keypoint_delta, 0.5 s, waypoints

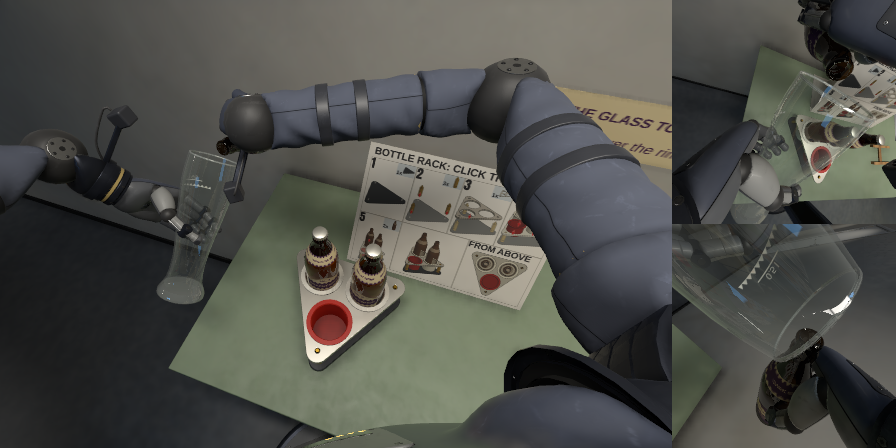R -141 415 512, 32 70 64, -89 -1 45, 62, tips 16 11 125, 22 88 127, 5 88 126, -13 86 121, -27 87 110. L -224 466 315, 71 47 -52, -7 -69 -72, 50, tips 15 -13 124, 21 -77 125, 4 -79 125, -13 -81 122, -27 -83 109. Base. Head -19 54. Camera 1599, 0 81 58, 100 0 0

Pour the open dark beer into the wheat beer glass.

R492501481499463533527463518t502532493i499491500m499482497r500497500l500501500 L500498498501510511498490490t503469493i499518497m501511498r500504500l500500500 B500500500
